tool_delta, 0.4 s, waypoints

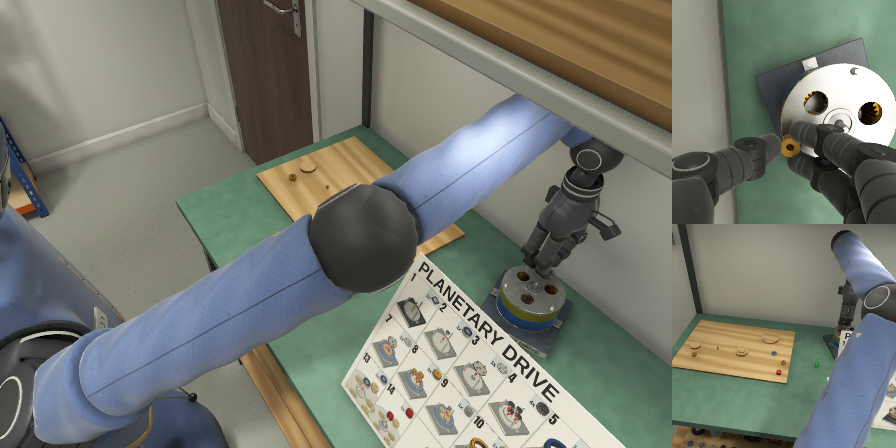R 391 734 622, 0 100 0, -86 0 -50, 5, tips 0 -13 176, 15 14 177, -15 14 177. Base. Camera 844, -1 71 71, 100 2 0

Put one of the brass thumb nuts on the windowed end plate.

R505502501500500590495t500511495i500491497m500492497 B500500500
